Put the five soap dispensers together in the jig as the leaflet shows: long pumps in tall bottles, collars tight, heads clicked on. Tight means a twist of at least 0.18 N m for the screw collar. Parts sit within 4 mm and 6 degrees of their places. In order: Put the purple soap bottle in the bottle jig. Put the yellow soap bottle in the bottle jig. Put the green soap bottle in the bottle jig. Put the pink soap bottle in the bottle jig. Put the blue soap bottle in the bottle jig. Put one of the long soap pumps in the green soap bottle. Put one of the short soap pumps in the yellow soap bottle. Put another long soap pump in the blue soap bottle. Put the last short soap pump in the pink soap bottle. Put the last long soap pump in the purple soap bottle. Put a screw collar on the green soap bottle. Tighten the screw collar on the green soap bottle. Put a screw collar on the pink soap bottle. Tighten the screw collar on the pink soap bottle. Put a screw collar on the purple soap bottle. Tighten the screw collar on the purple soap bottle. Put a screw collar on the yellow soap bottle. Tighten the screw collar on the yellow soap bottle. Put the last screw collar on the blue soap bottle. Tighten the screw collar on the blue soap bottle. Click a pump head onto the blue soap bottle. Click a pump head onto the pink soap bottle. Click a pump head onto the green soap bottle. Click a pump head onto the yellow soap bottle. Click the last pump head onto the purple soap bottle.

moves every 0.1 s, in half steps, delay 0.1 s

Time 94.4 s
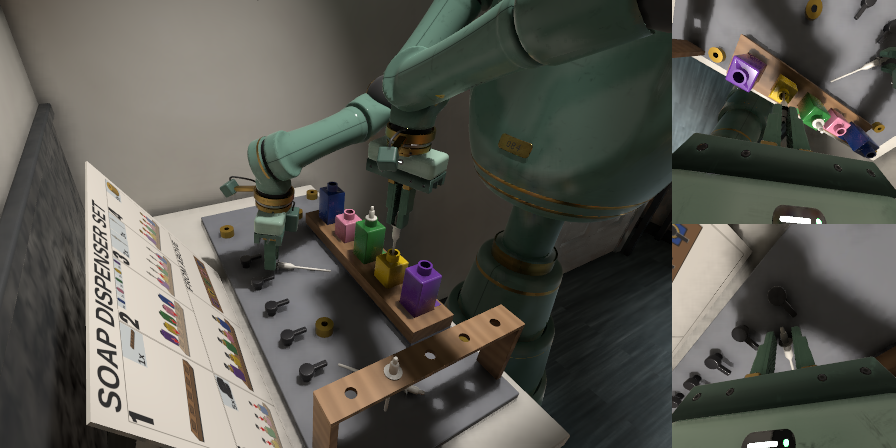C533 R473619394492600500503500600023e528549443 L529586380500600500425500567009e558497324

L502530501
L500524500
L500522500
L500522500
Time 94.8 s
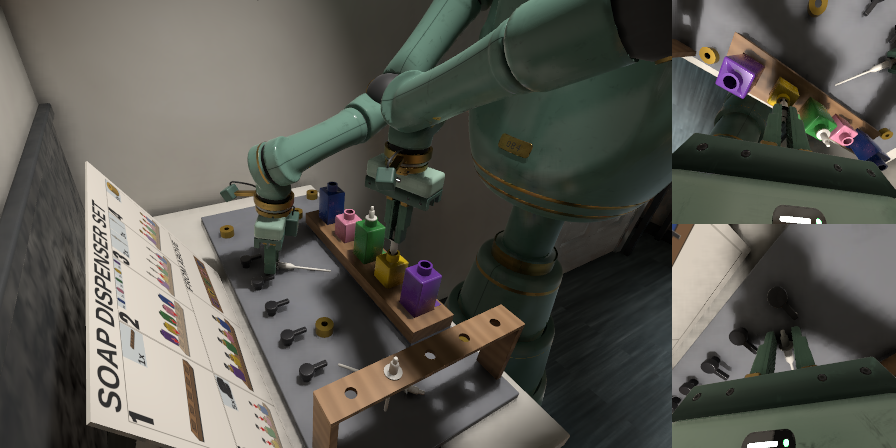C533 R473620394492600500503500600023e528549443 L529593380500600500425500566009e558501326

L500522500
L503522500
L501518498
hold
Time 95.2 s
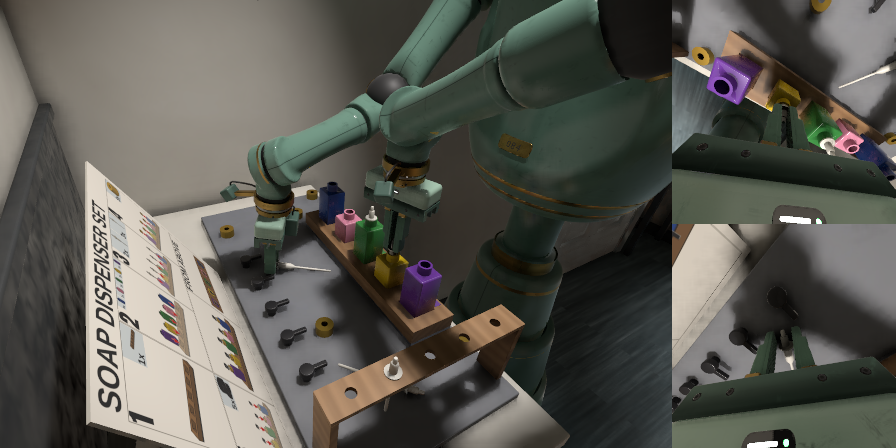C533 R473620394492600500503500600023e528549443 L529597380500600500425500567009e558503327

hold
hold
hold
R502500501500500500477 L502500501500500500515
L502500501500500500514
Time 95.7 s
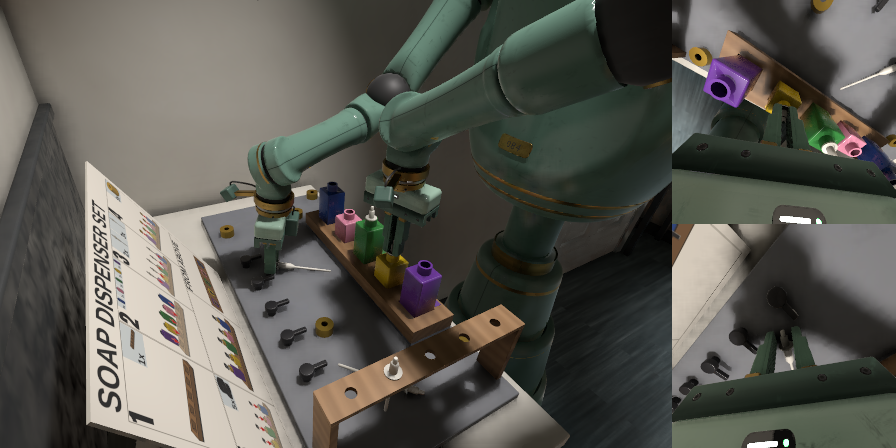C533 R473620394492600500503500600023e528549443 L529598380500600500425500567010e558504327

hold
R500498500
hold
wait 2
R502488501 L500488500
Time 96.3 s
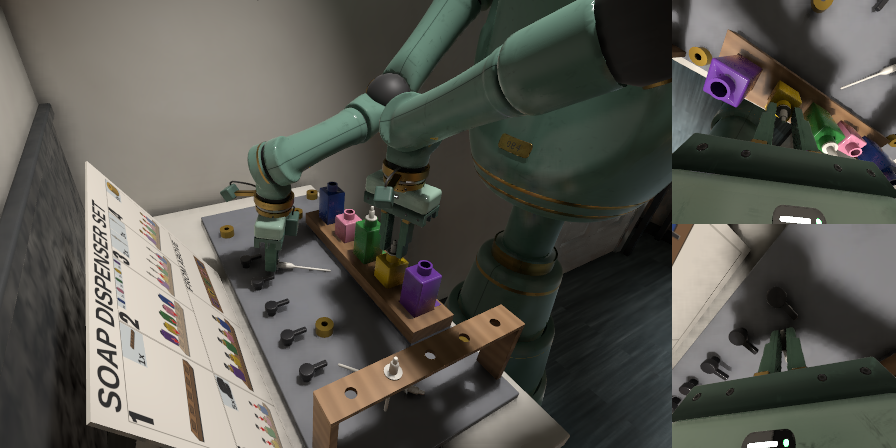C533 R473620394492600500503500600009e528549443 L529598380500600500425500567023e558504327

R502476501 L500476500
R502464501500500503500 L500460500
R502456501 L500450497
R500454503499496510500 L500450484
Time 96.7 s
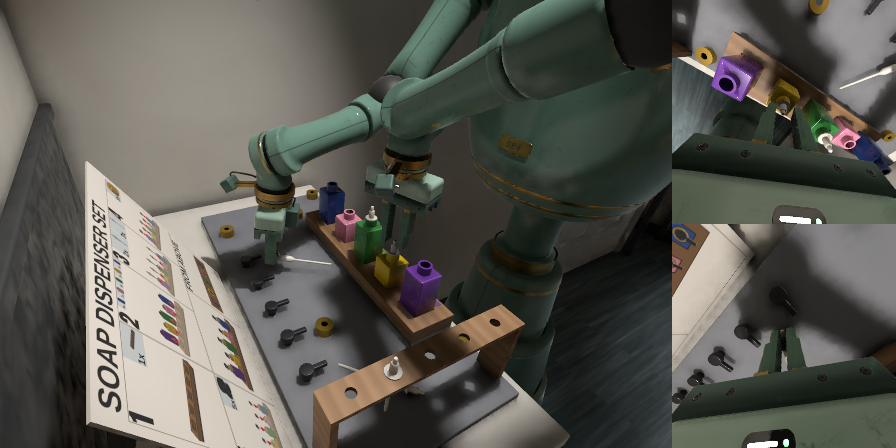C533 R473613394491600500503500600009e530551445 L528591379500600500425500566023e558499325

R499456507500492518500 L497458469
R498456514499490526500 L494472442
R497454516498488530500 L492484423
R497454516498488533500 L491492411
